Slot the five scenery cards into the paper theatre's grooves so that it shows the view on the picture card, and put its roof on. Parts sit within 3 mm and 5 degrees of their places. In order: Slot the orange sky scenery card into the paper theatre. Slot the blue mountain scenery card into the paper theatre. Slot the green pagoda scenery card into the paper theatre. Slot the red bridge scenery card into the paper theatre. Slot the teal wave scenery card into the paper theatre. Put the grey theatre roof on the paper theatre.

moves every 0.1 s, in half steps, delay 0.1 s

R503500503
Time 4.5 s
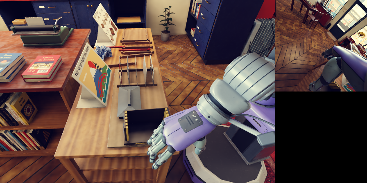C543 R520593292500600500403500474093t515490622i521603619m504605623r487605619l472601598e567552318

R503496503
R501488502e471498491
R501476502e471486491
R501462502e472472490
R503450503e472462490
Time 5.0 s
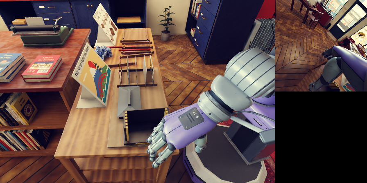C543 R520588292500600500403500474093t515490622i521603619m504605623r487605619l472601598e567548318

R503444503e471456491
R503444503e471456491
R501450502e471460491
R501460502e471470488
R503460503e471470491
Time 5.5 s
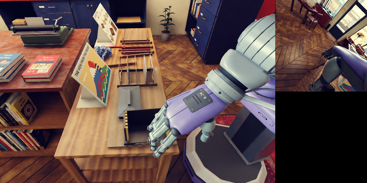C543 R520576292500600500403500474093t515490622i521603619m504605623r487605619l472601598e567536318

R503452503e471462491
R503448503e471458491
R501448502e470458489
R501450502e470460489
R503454503e470466489
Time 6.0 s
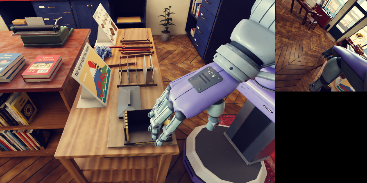C543 R520564291500600500403500474093t515490622i521603619m504605623r487605619l472601598e567524318

R503460503e470470489
R503458503e470468489
R503454503e470464489
R503450503e468460491
R503452503e468462491
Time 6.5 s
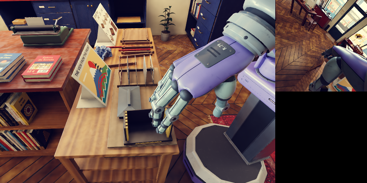C543 R520554292500600500403500474093t515490622i521603619m504605623r487605619l472601598e568513318

R501460502e468468488
R501474502
R503488503
hold
hold
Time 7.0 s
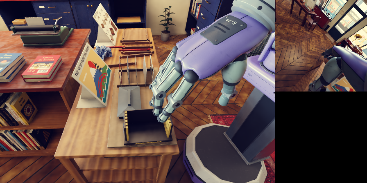C543 R520548292500600500403500474093t515490622i521603619m504605623r487605619l472601598e568508318

hold
hold
B503507500
B507520500
B512535501
B516546501
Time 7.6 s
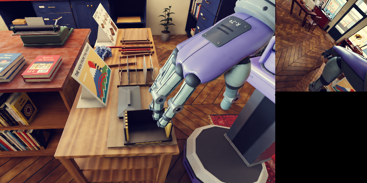C543 R520548284500600500404500474093t515490622i521603619m504605623r487605619l472601598e567508310

B519551501
B518549501
B516543501
B512533500
B506518500
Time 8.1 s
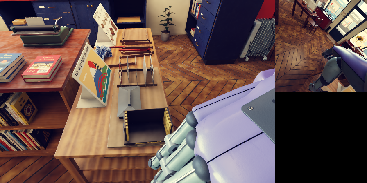C543 R518548257500600500404500474093t515490622i521603619m504605623r487605619l472601598e565507285

hold
R502496509
hold
hold
hold
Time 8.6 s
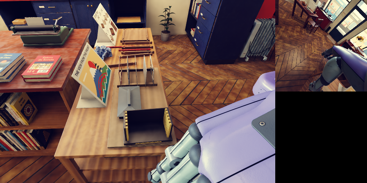C543 R518548256500600500404500473093t515490622i521603619m504605623r487605619l472601598e565507283

hold
R502500506
R501504513t500504500i500497501m500496500r500496500l500498501
R497508524t500507500i500494502m500493500r500493500l500495503
R491514545500502500500t500510500i500491503m500490500r500490500l500493504
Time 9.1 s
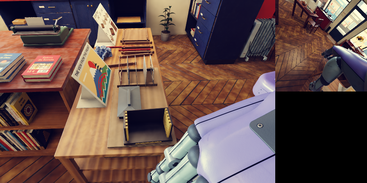C543 R517549258500600500404500474092t515494622i521601620m504601623r488601620l472599600e565508285

R487520567t500510500i500490503m500489500r500490500l500494503
R483530592501504502500t500511500i500489502m500489500r500490500l501493503
R484536607503504500500t500511500i500489501m500489500r500489500l501492503
R486542611503506500500t500510500i500489501m500489500r500489500l501491503
R487544610t500507500i500490500m500489500r500489500l500491503
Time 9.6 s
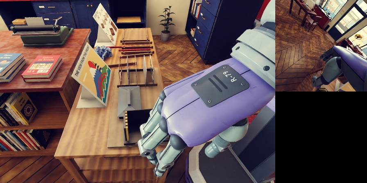C543 R513556279500600501403500476059t515510622i521584623m504584623r488585620l473587605e563515302

R488542614503506500500t500506500i500489500m500489500r500490500l500490502
R486538618t500505500i500491500m500489500r500489500l500490502
R483538621503506500500t500506500i500491500m500489500r500489500l500490501
R483542621t500507500i500491500m500489500r500489500l500491501
R488542620503506500500t500508500m500494500r500494500l500493500
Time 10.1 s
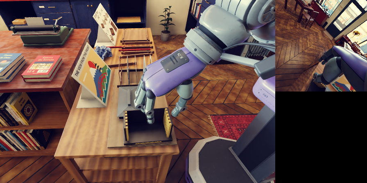C543 R509566306500600502402501480033t515520622i521568623m504567623r488567620l472572608e561524324

R492542619t500508500i500494500m500496500r500495500l500495500
R495542619504506502500t500509500m500498500
R496544620t500506500l500497500
R498544619503504500500t500506500i500499500
R498542619503506500500t500504498i500497499m500499499
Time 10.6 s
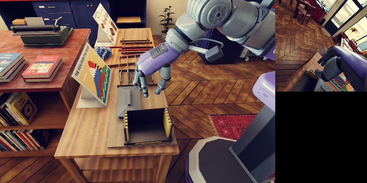C543 R506576335500600503401501483017t515530622i521563623m504562623r488563620l472565608e561533346

R498538619t500503500i500499500m500500499
R498536622503506500500t500501500m499500500
R500538622m500500501
R502540621503504500500
R501540619504506502500
